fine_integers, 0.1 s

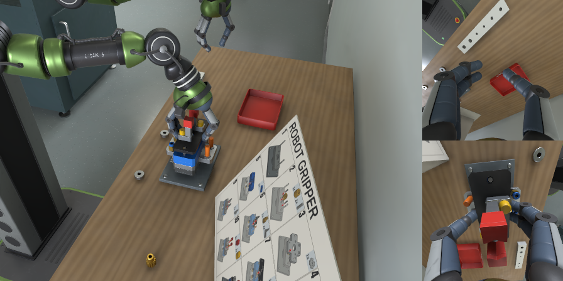R 550 -5 108, -2 0 -100, -100 -1 2, 50, tips 0 -33 144, 12 34 146, -12 34 147. L 515 314 196, 0 0 -100, 70 71 0, 36, tips 0 27 146, 12 -26 147, -12 -26 147. Base. Camera 770 -655 692, -19 72 -66, 96 28 3
55015,-528,10800,22238,-21954,-225,4970,0,-3262,14441,1152,3422,14650,-1151,3414,14655,51465,31439,19563,-11952,-29021,53,3602,0,2687,14566,1152,-2606,14665,-1152,-2643,14711,0,0,0

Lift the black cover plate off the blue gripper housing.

55059,-547,11726,22242,-21949,-228,3452,0,-851,13733,1152,1217,14143,-1151,1207,14148,51474,31459,19550,-11952,-29023,55,3663,0,2779,14564,1152,-2616,14660,-1151,-2677,14705,13,0,-1
